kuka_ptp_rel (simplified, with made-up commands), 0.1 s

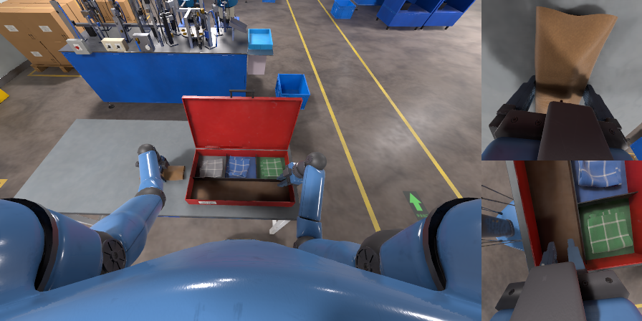R joints 12 1 110 26 -112 -91, 433 -199 937, 4 41 -91, 100 -3 3, 25. L joints 27 30 50 0 -80 -116, 545 451 815, 0 0 -100, -100 -1 0, 92. Torso joints 759. Base. Head 0 58. Camera 99 0 1671, 53 0 -85, 0 -100 0

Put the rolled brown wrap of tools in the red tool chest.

L: PTP_REL {A1 -0.01, A2 -0.01, A3 0.11, A4 0.01, A5 -0.06, A6 0.03}
L: GRIP(51.5)
